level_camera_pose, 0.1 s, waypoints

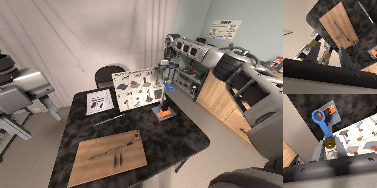R 159 288 542, 0 100 0, -99 0 -14, 29. L -239 196 135, 0 100 0, 56 0 83, 50. Base. Camera 1285, 0 61 79, 100 0 0
R540572385500600500401500486029 L440549284500600500556500583050 B500500500

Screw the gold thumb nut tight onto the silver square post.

R540572385500600500401500486000
